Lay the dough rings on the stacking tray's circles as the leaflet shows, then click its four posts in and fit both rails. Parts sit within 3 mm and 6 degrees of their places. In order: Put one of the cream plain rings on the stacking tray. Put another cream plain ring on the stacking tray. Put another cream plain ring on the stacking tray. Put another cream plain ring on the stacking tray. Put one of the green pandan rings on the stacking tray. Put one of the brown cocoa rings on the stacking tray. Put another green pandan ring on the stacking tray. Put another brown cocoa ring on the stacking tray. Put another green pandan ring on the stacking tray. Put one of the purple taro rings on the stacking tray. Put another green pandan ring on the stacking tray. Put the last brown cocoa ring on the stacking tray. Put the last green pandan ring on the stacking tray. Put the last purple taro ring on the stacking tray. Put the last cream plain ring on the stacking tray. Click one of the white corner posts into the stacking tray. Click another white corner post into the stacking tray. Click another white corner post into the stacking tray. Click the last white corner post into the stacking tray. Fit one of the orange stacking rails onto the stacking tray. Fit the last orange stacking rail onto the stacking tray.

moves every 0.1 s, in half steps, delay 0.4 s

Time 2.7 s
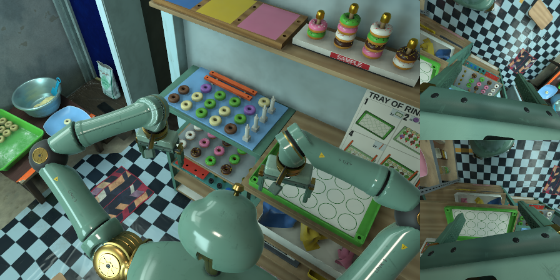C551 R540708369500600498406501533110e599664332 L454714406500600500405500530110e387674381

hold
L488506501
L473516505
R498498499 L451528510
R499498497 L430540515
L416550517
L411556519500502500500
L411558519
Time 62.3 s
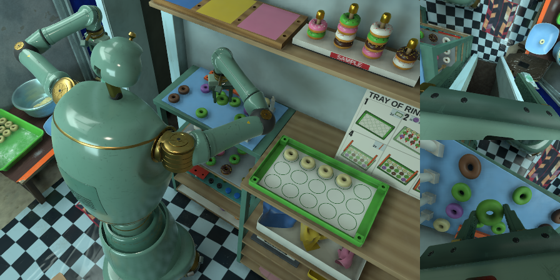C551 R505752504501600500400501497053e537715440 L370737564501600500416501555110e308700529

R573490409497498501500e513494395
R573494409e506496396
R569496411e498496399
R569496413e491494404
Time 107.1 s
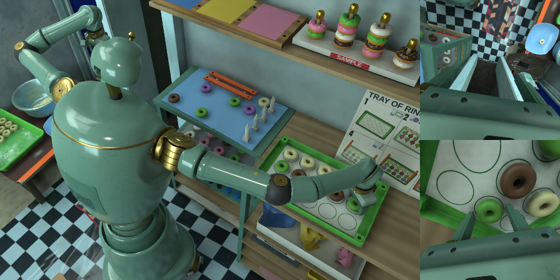C551 R615772397514599503476500597064e537711377 L370737564500600500416500555110e308700529

R440450569
R431468578500500504500
R426482584500502504500
R425490586500502504500
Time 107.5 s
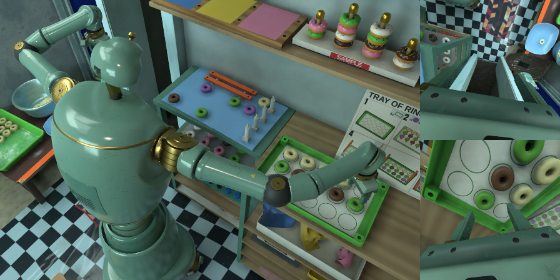C551 R609755403514599503476501597068e535706372 L370737564500600500416500555110e308700529

R426498584500500504500
R429500583500500504500
R428500581500500504500
R425500582500500504500e517506530
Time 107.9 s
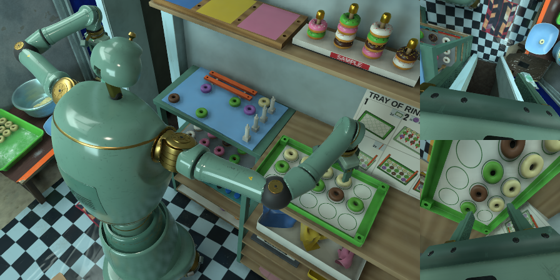C551 R597749417513599502477501597068e534706371 L370737564500600500416500555110e308700529

R424502583500500504500
R424500583500500504500
R427502582500500504500
R430500581
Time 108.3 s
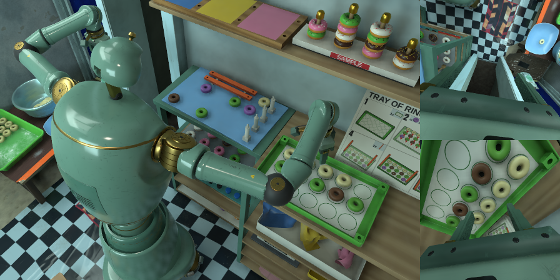C551 R581748435511599501478501597068e536708375 L370737564500600500416500555110e308700529

R429500583500500504500
R430500581
R430498581
R430498580501500503500
